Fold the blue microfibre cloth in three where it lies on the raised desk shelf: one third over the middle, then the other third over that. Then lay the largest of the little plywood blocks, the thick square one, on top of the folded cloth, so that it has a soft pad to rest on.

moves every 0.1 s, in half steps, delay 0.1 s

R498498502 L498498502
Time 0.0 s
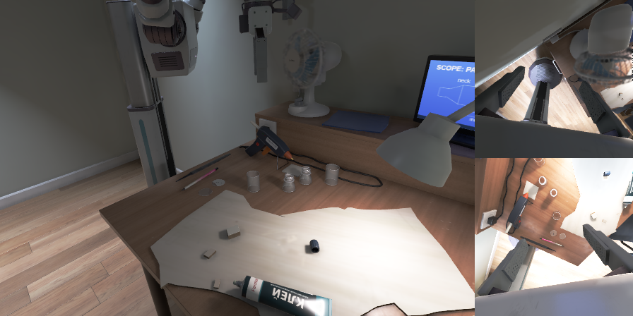C526 R515526417500600500499500400104e455442417 L552492539500600500499500400104e488418574

R498504502 L498504502
R497516504e504518501 L497518504e504522497
R497534504e504536501 L497534504e504540497
R498546502e504548499 L497548504e504548497
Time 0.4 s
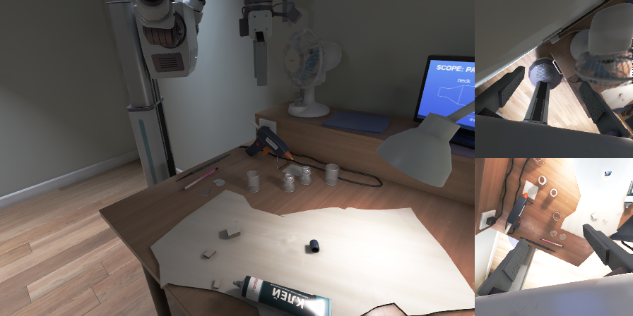C526 R515529417500600500499500400104e455443416 L552495539500600500499500400104e488420574

R498548502e506548497 L498550502e506548499
R498544502e504544499 L496544501e504546497
R498540502e504542501 L496540501e504546497
R498534502e504538503 L497536504e503544494
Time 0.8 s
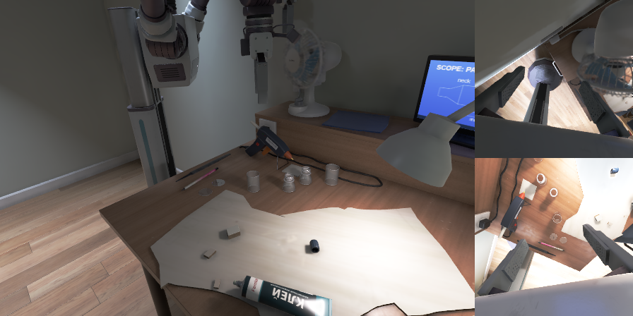C526 R515540417500600500499500400104e455453416 L552505539500600500499500400104e488429575

R497522504e503532506 L497524504e501540494
hold
hold
hold
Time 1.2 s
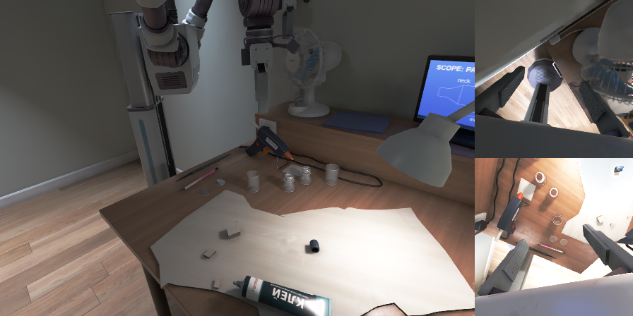C526 R515544417500600500499500400104e455460417 L552509539500600500499500400104e488436574

R496500501
hold
hold
R500498502500502498500
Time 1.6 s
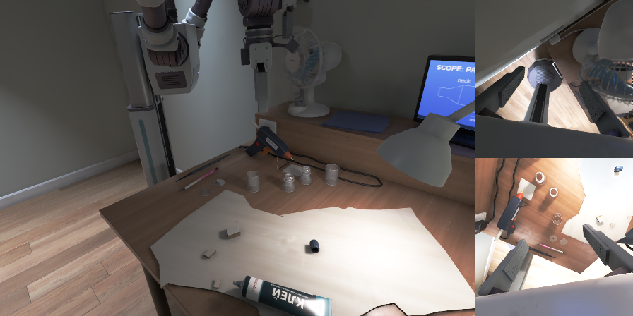C526 R515544417500600500499500400104e455459417 L552509539500600500499500400104e488436574

R500500502504504497500
R500502500507506495500e491510493
R500504498511508493500
R502506498513510490500e480518485
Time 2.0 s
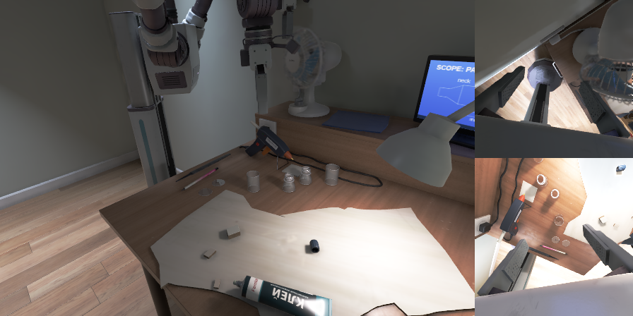C526 R515544417503600504496504400104e453461415 L552510539500600500499500400104e488436574

R506508499518512486500
R506510501520514485500e471532478
R512512502524516483500e471536478
R518514504528516484500e471544476
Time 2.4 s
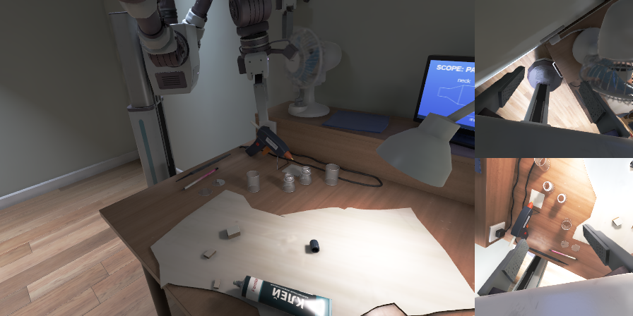C526 R517547416513598517488519403104e447466411 L552510539500600500499500400104e488436574

R523516509531516482500e473556472
R528516514533516480500e473562472
R534516519535514479500e479570473
R541516526539512479500e487578474
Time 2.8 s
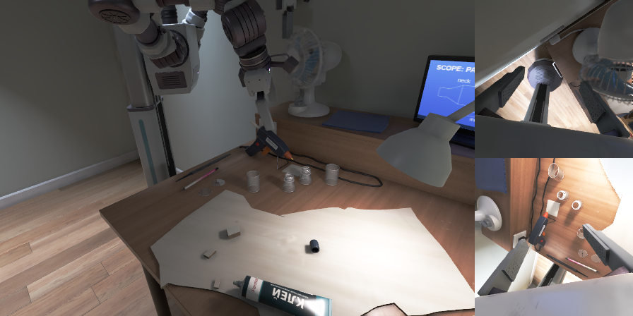C526 R523550418529588537481543412104e441477406 L552509539500600500499500400104e488436574

R550512531539510477500e497584477
R557508540541508477500
R564504549539504479500
R569502556537498479500e538582491
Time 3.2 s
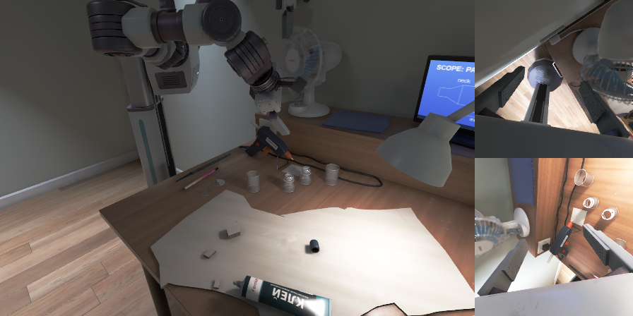C526 R534553425545568558485570430104e439494401 L552509539500600500499500400104e488436574

R577500561533494476500e549584496
R582500564528492473500e556580502
R586504564518490470500e568566505
R594504563505486466500e582550517
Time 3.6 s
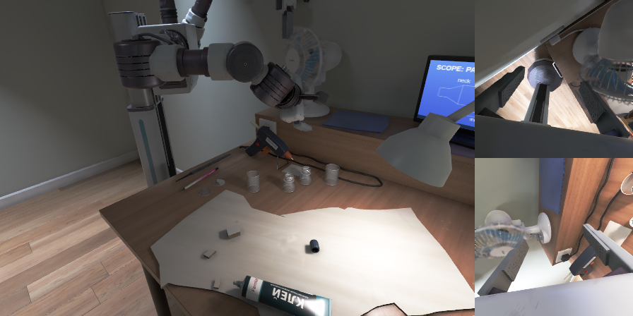C526 R552554437551544574501586448104e448511400 L552510539500600500499500400104e488436574

R598510564493486465500e592540522
R598514564483486463500e595524527
R595516559475486464500e597508531
R592514553468484465500e598492539
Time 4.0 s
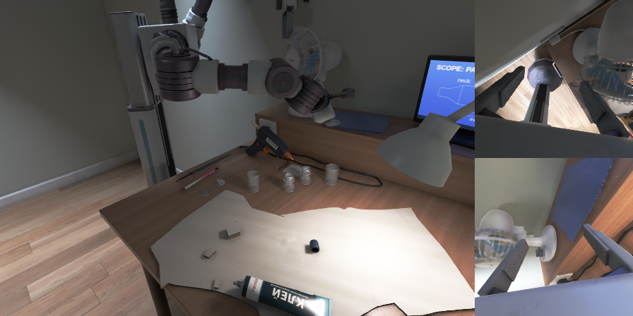C526 R573557451552535578529578445104e467519404 L552510539500600500499500400104e488436574

R579516543468486471500e590482538
R566514533467488477500e578472537
R554514517466490483500e568464535
R546510504467490488500e561462539
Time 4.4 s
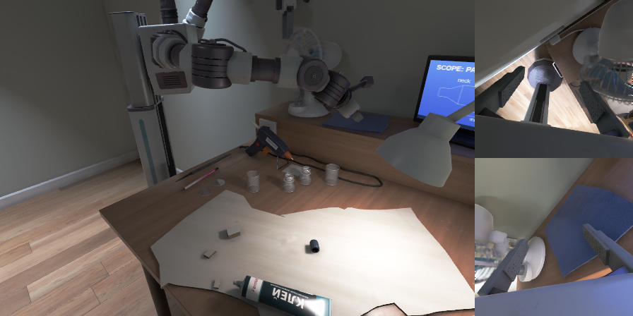C526 R589560459551543575549557434104e485516412 L552510539500600500499500400104e488436574

R537506493469492492500e554460535
R530502484469494494500e544460532
R529494478469496494500e538456531
R528486471471496494500e536460531
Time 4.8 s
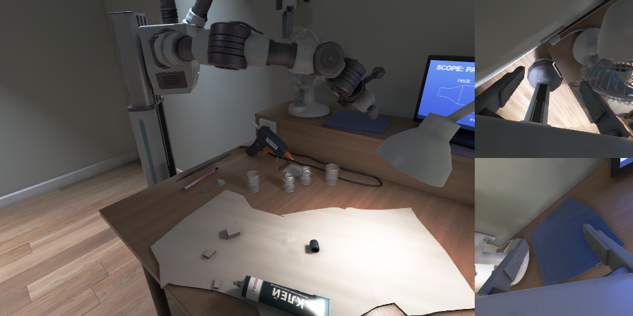C526 R598562457550556566557537426104e496507419 L552510539500600500499500400104e488436574

R524478469473496494500e530460528
R520476468474498495500e525464528
R518472470477498493500e521470525
R516472472479498493500e517474522
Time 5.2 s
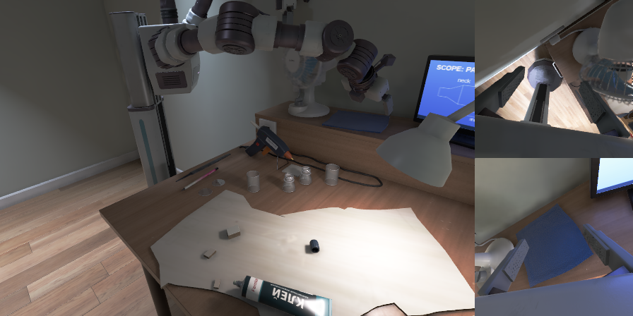C526 R603558450551566556560520422104e501498424 L552510539500600500499500400104e488436574

R514472474483500494500e513474520
R509476479486500496500e514484518
R506480485488500496500e512488516
R503486492492500499500
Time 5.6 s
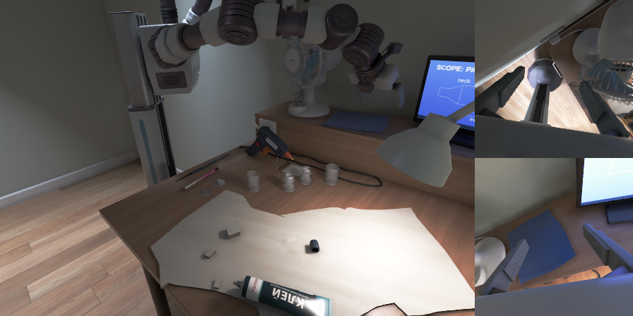C526 R607552444553570548561508421104e503492428 L552509539500600500499500400104e488436574

R500492498496500499500
hold
R496498501
hold
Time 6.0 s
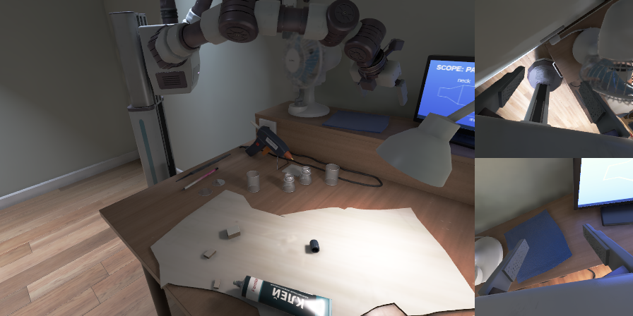C526 R607551443553571546561506421104e504490429 L552510539500600500499500400104e488436574

hold
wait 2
R495496505
R493494505
hold
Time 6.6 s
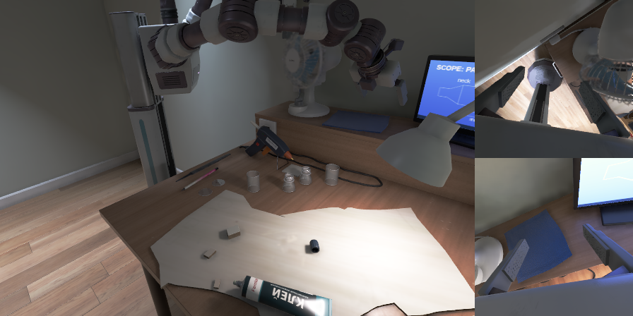C526 R607551443553571546561506421104e503490429 L552510539500600500499500400104e488436574

hold
R497498504
R497498504500500500460
R501506506500500500460
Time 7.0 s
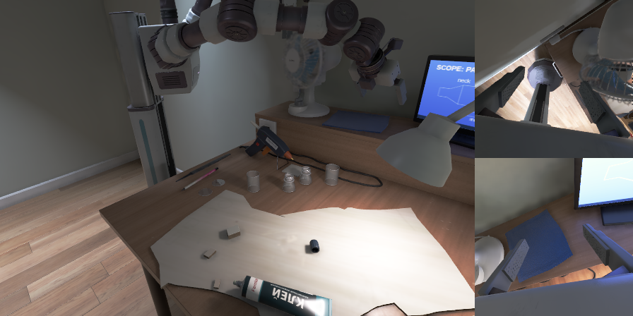C526 R607551443553571546561506421104e503490428 L552509539500600500499500400104e488436574

R508518513500500500460
R517534521500500500460e531542522
R527546528498500498460
R530554528498500500460
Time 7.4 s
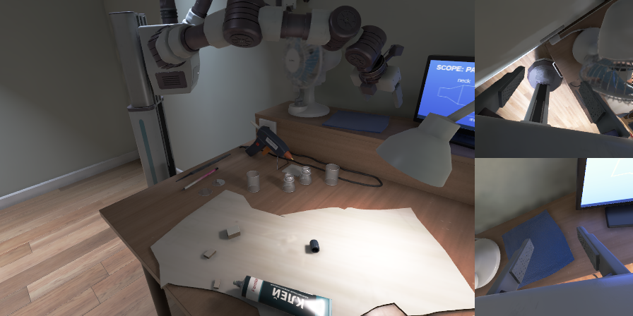C526 R610556446553571547561506421077e506494430 L552509539500600500499500400104e488436574

R530550528500500500464
R523542527
R515534520
R508518513
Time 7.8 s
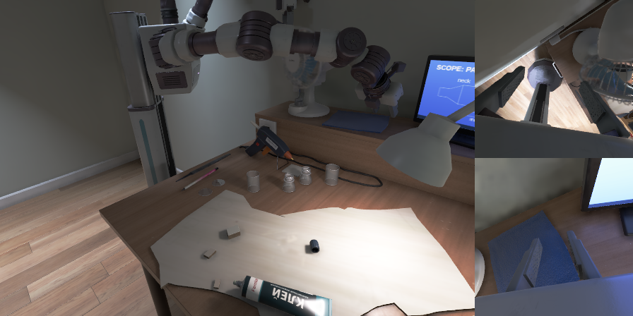C526 R616567451553571547562506421041e513503438 L552510539500600500499500400104e488436574

R501506506
hold
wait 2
R496500503
R492504503498496500500
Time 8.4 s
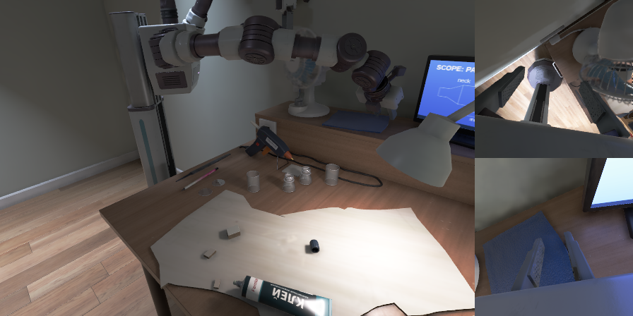C526 R617569452553571547561506421037e515506440 L552509539500600500499500400104e488436574

R490506501498492500500
R490506501498492500500
R490508503500492502500
R490508503500494502500
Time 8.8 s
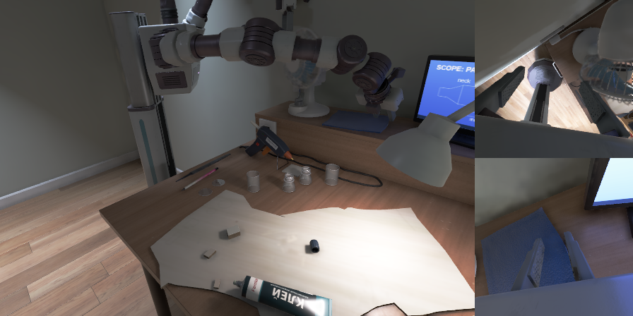C526 R617571452551571548565505424037e516507441 L552510539500600500499500400104e488436574

R492508503498496500500
R494506501
R496508503
R496508503
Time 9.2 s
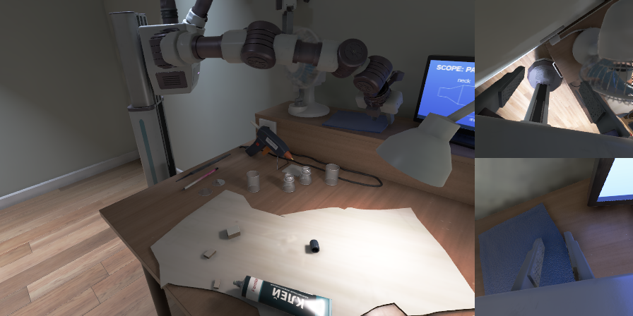C526 R616573452549572549567505426037e517509442 L552510539500600500499500400104e488436574

R496508503
R496506503
R496508503
R494510503
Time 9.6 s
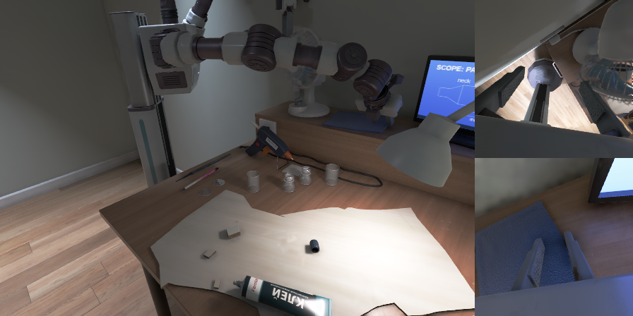C526 R616575452549572549567505426037e517511443 L552509539500600500499500400104e488436574

R496496503
hold
R496498503
hold
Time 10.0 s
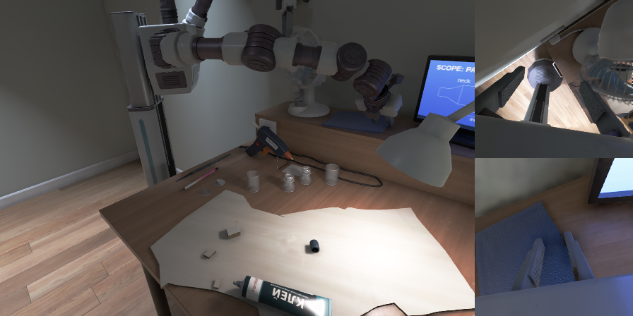C526 R616575452549572549567505426037e517511443 L552510539500600500499500400104e488436574

hold
hold
R496500501
R496502501
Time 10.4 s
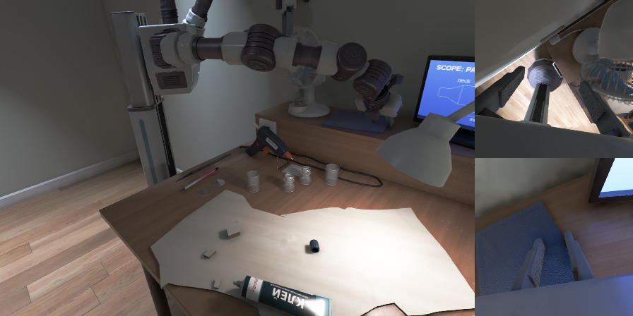C526 R616575452549572549567505426037e517511443 L552509539500600500499500400104e488436574

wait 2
R496502503
hold
R496502503500500500490
R497506506500498502490
R497510508500498502490
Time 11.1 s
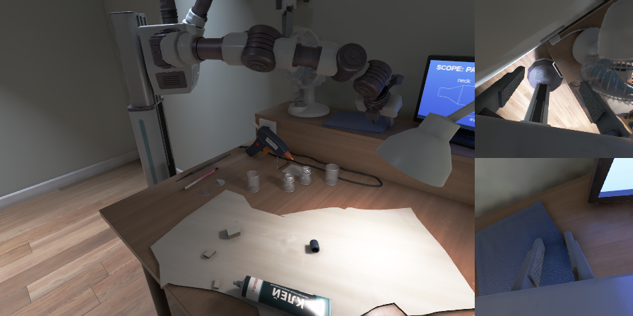C526 R616575452549571550567505426037e517511443 L552509539500600500499500400104e488436574

R499512508
R499512508
R499514508
R497512508498500502490
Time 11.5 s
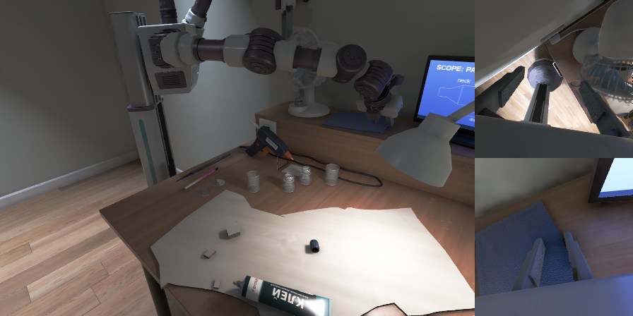C526 R616575452549571550568505426034e519513446 L552509539500600500499500400104e488436574

R496510503498500502490
R496510503498500500490
R496510501498500500490
R496508501498500500492
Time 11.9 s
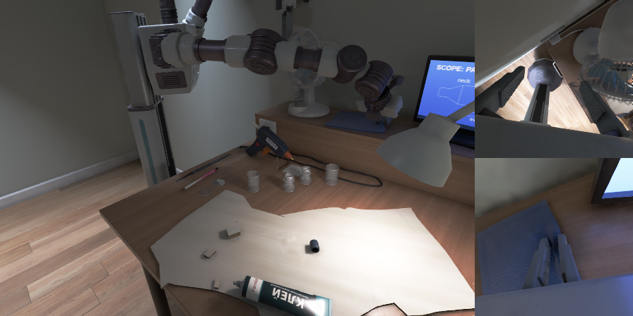C526 R617576453548572550568506427016e519513446 L552510539500600500499500400104e488436574

R496508501498500500494
hold
hold
R494490501
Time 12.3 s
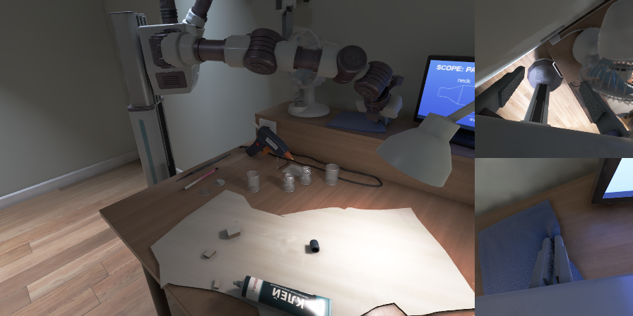C526 R617576453548572550568505427006e519513446 L552509539500600500499500400104e488436574

R492474503496500499500
R487460508491498493490
R478454513484494484500
R469460520481488479500
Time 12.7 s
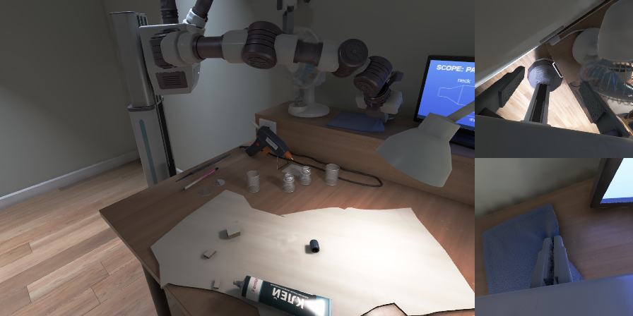C526 R616572453550572548568502427004e516507441 L553510538500600500499500400104e488436574

R464472525481484479500
R464490529481484479500
R464502529481484477500
R464512525481486477500
